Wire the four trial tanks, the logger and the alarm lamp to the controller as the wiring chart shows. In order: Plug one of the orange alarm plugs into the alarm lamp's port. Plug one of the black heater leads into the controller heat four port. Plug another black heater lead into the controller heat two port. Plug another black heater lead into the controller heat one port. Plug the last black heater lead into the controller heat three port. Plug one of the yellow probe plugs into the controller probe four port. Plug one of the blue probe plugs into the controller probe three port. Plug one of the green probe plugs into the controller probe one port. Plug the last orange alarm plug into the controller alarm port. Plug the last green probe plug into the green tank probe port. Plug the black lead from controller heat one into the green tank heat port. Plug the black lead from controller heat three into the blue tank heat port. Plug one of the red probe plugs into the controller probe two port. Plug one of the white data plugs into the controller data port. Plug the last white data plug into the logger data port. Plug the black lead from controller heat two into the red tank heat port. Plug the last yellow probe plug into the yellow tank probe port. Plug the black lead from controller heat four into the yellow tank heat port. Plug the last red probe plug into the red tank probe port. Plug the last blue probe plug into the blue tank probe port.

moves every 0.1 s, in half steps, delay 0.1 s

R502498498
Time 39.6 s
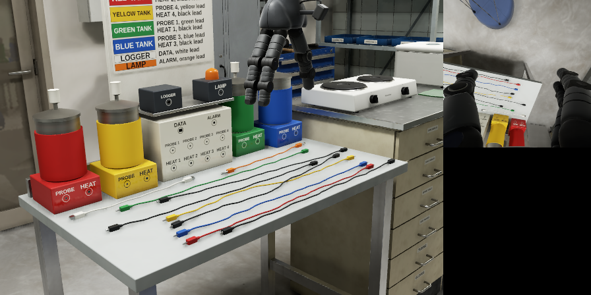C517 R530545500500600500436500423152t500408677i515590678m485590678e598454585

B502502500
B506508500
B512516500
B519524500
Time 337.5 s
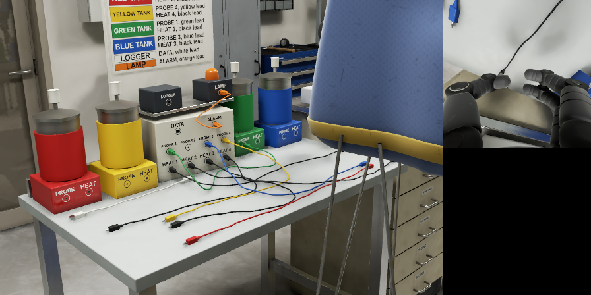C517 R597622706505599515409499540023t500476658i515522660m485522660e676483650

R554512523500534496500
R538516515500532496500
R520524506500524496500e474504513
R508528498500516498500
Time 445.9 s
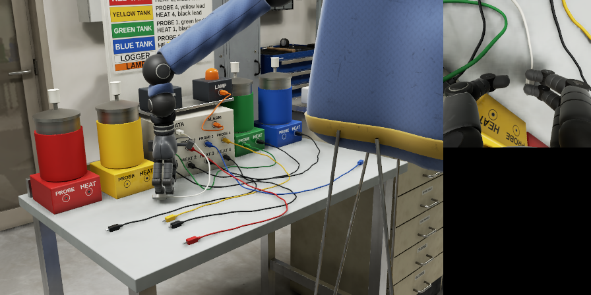C517 R457639612501600504487504401025t500475658i515523660m485523660e542494642

R500494488
R500494486
R500494482
R498496480
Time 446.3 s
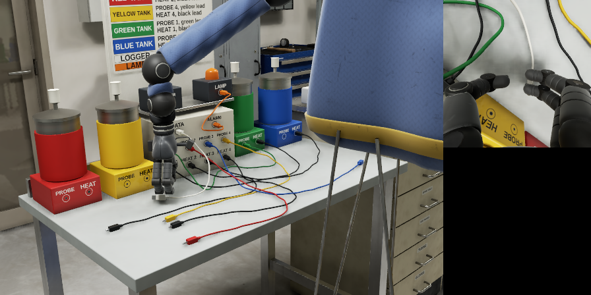C517 R457638610501600504487504401025t500475658i515523660m485523660e542494642

R498498478
R498498476
R498496478
R498496482
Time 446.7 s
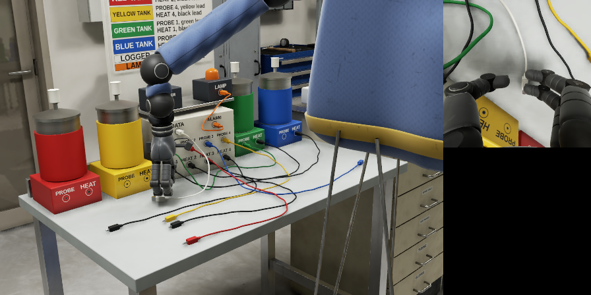C517 R456638606501600504487504401025t500475658i515523660m485523660e540495641

R500498486
R500498488
Re496498498
hold
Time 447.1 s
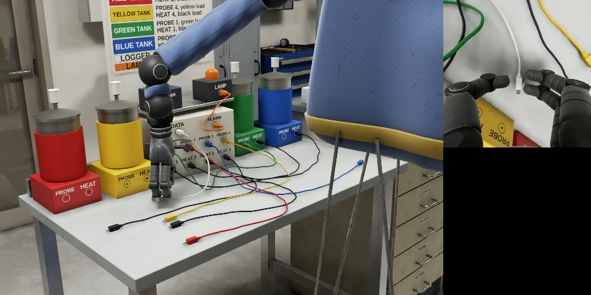C517 R456638603501600504487504401025t500475658i515523660m485523660e539495640

hold
hold
R500500496500498500500
R500500496500496502500
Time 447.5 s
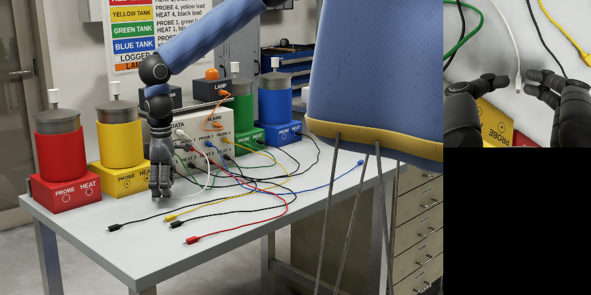C517 R456638603501600504487504401025t500475658i515523660m485523660e538495640

R498500496500494502500
R496500496500490502500
R496502496500488504500
R496502496500488504500
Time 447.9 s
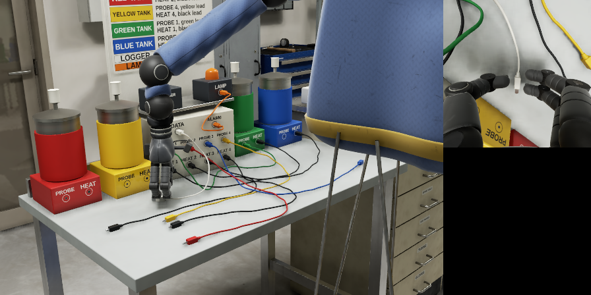C517 R455639603499600503492503400025t500475658i515523660m485523660e539495640

R498502496500488504500
R498504496500488504500
R500506498500492502500
R502506498500494502500
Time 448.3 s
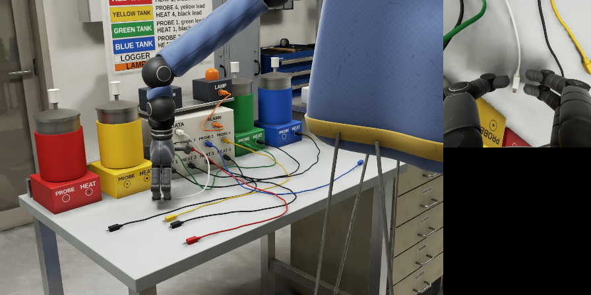C517 R454640602496600503501503400025t500475658i515523660m485523660e539495640

R500504498
R500504498
R500504498
hold
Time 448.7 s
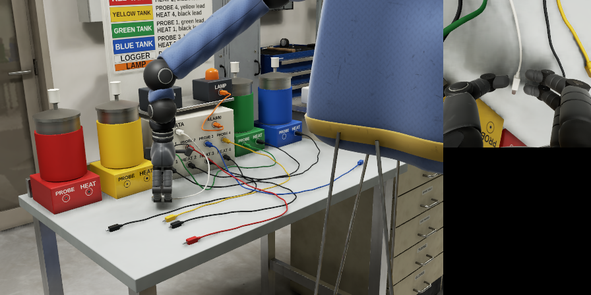C517 R454641602495600503504503400025t500475658i515523660m485523660e540496640

hold
hold
Rt500506500i500495500m500495500
hold
Ri500495500m500495500
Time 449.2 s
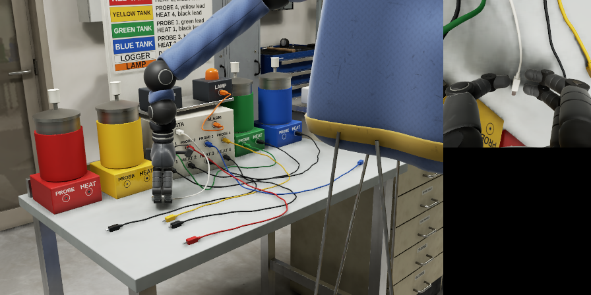C517 R454642603495600503504503400020t500478658i515521660m485521660e540496640

Rt500503500i500495500m500495500
Rt500502500i500495500m500495500
Rt500503500i500495500m500495500
Rt500503500i500495500m500495500
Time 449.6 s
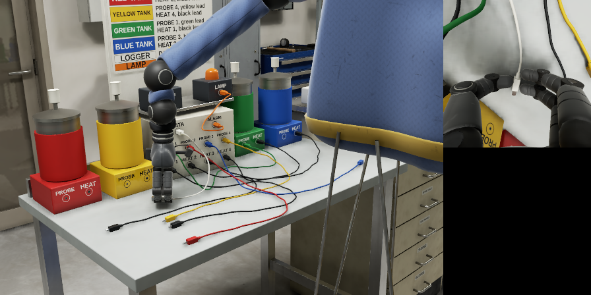C517 R454642603495600503504503400010t500482659i515515660m485515660e540496640

Rt500504500i500495500m500495500
Rt500499500i500495500m500501500
Rt500502498i500498498m500498498
Rt500505497i500497497m500496497
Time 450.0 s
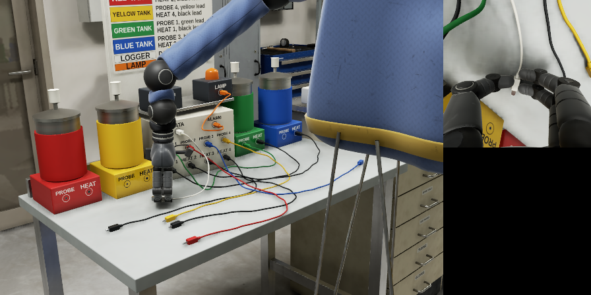C517 R454642602495600503504503400007t500483659i515511661m485513661e540496640

Rt500508496i500496497m500494497
Rt500506497i500495497
Rt500507497i500494497m500494498
R500496496
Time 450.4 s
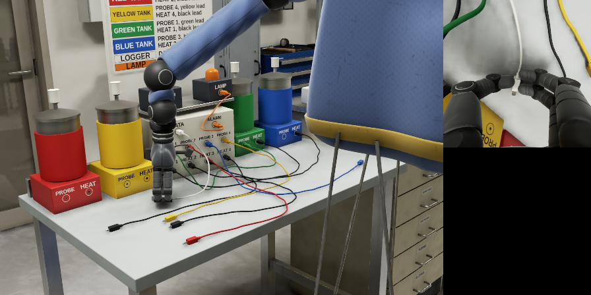C517 R454642603495600503504503400005t500484658i515512660m485513660e540496640

R500492496
R500486498
R500482498
R498482496500494500500
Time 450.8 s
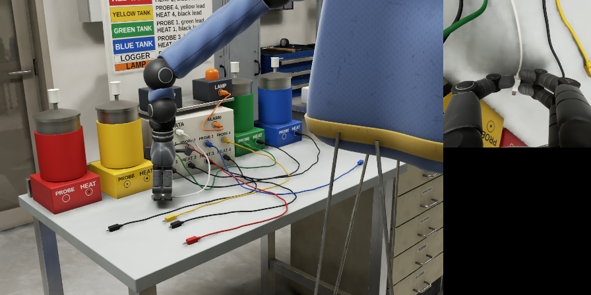C517 R454640603495600503504503400005t500484659i515512660m485513660e540495641

R496486492498484498500
R492488486496476498500e486486492
R486488478494472498500
R479490470494470498500
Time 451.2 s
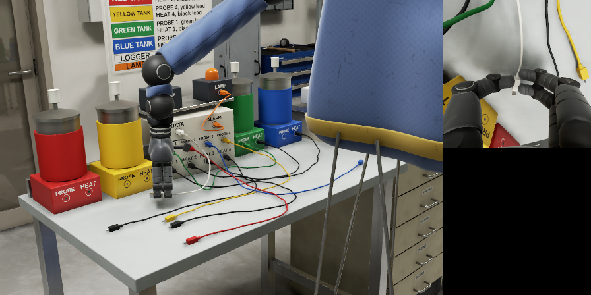C517 R453638601496600500517501401005t500484659i515512660m485513660e539493640

R475492466494468498500
R471494465496468498500
R473494465496470498500
R475496464494470498500
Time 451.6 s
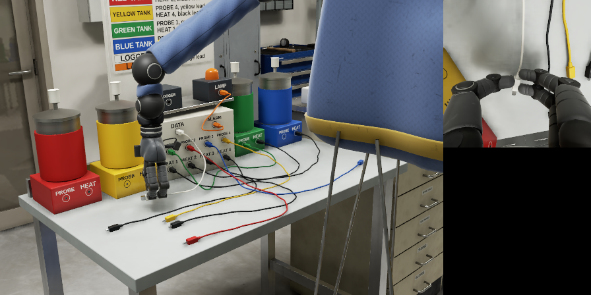C517 R447637594498600495540497408005t500484659i515512660m485513660e533491636

R477496468494470498500
R477500468494470498500
R479502468494468498500e461496469
R479502468496470498500
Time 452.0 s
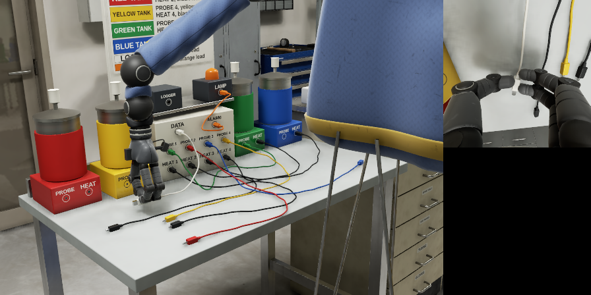C517 R443637587501600490560492420005t500484659i515512660m485513660e526490631

R479500472496470498500
R482502478494472498500
R486504482496476500500
R490506486498482500500
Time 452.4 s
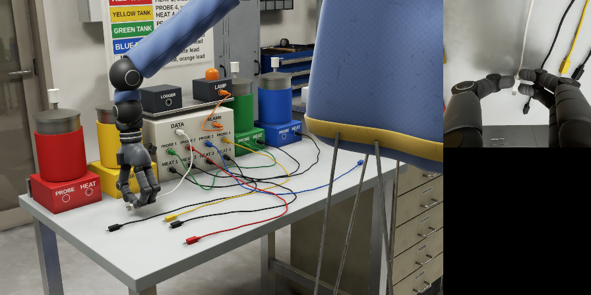C517 R438638582505599487575488435005t500484659i515512660m485513660e519489625

R492508490498488500500
R494508492
R496506494500498500500
R498502494500496500500
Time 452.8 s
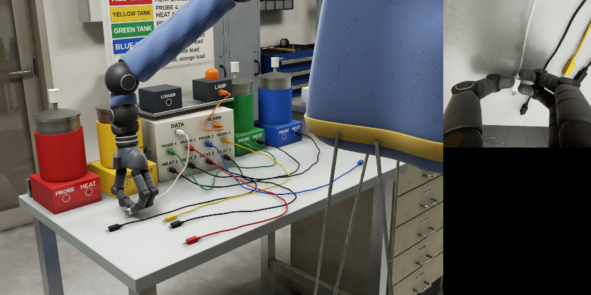C517 R437640580506599486580487441005t500484659i515512660m485513660e516490622

R500500496
R500500496
Ri500493496m500493497
hold
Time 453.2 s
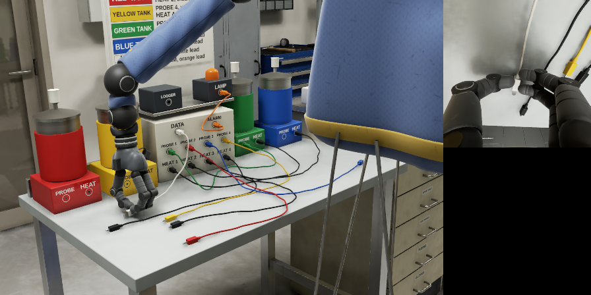C517 R436641580506599486581487443005t500484659i515512660m485513660e515491621

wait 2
R498498496
R496500494
R496500492
R496500492
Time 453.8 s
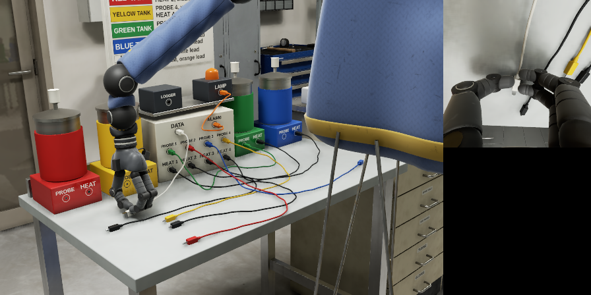C517 R436641579506599486581487443005t500484659i515512660m485512660e514491620

R496500492
hold
hold
R500500496
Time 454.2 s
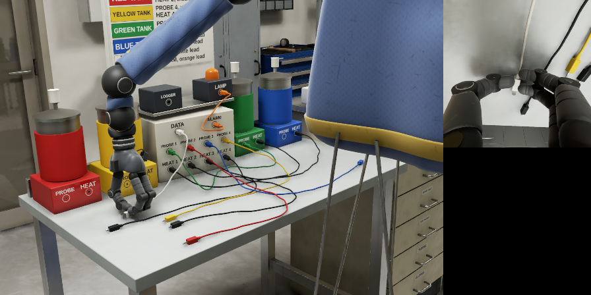C517 R435642578506599486581487443005t500484659i515512660m485512660e514491619

hold
hold
hold
Rt500503498i500497498m500497498
Rt500500501i500499500m500499500
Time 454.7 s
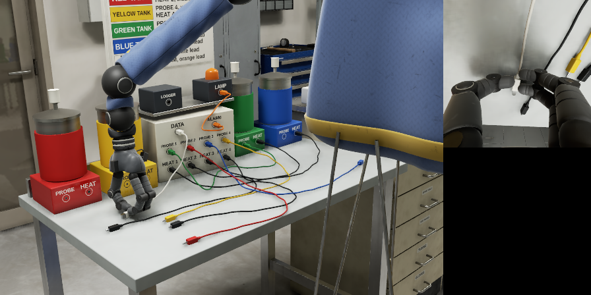C517 R435642578506599486581487443005t500484659i515512660m485512660e514492619

Rt500498500i500502500m500501500
Rt500497500i500503500m500503500
R500498498t500496500i500505500m500504500
Rt500492500i500509500m500509500
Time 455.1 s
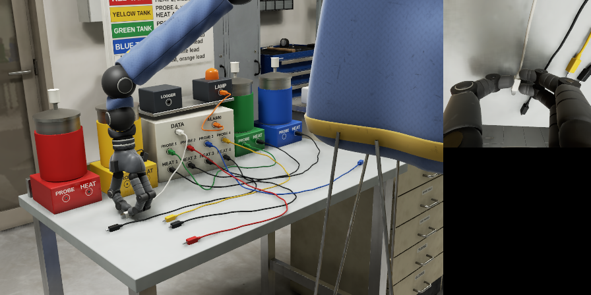C517 R435642578506599486581487443008t500483659i515513661m485514661e514492619

Rt500488501i500514500m500513500
Rt500491500
hold
hold
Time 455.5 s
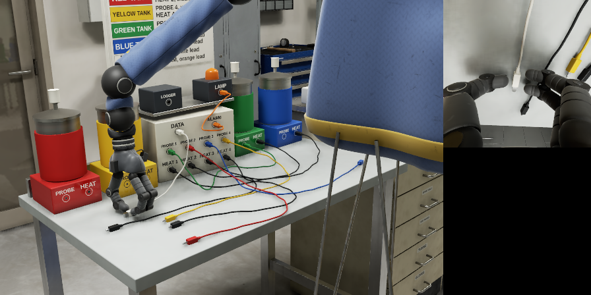C517 R435642578506599486581487443031t500472659i515526661m485526661e514492619

hold
hold
hold
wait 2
R498496500
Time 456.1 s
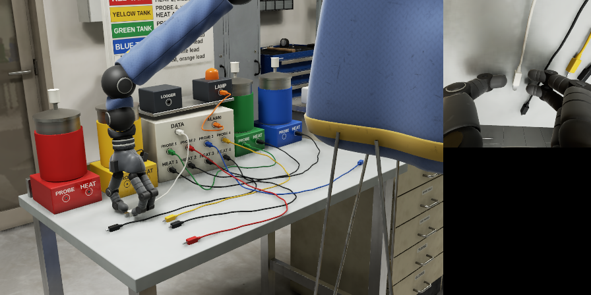C517 R435642578506599486581487443035t500470659i515528661m485528661e514492619

R494496502
R494496502
R496496502
hold
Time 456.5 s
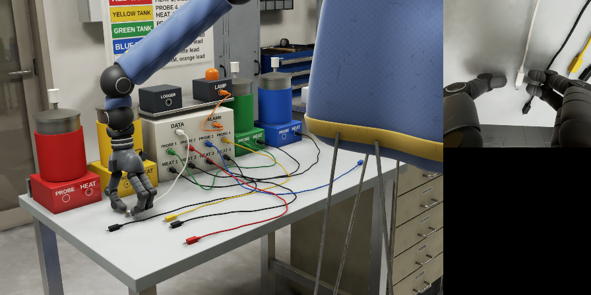C517 R434642579507599486581487443035t500470659i515528661m485528661e513492619

hold
hold
R504498500502502500500
R504498502504504500500
R506498504506506502500
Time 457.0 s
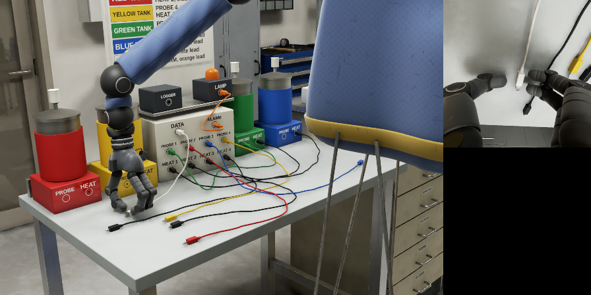C517 R434642580506599487580487442035t500470659i515528661m485528661e513491619

R508496504508508504500
R508496506508508506500
R508496506510510506500
R508498506510510504500
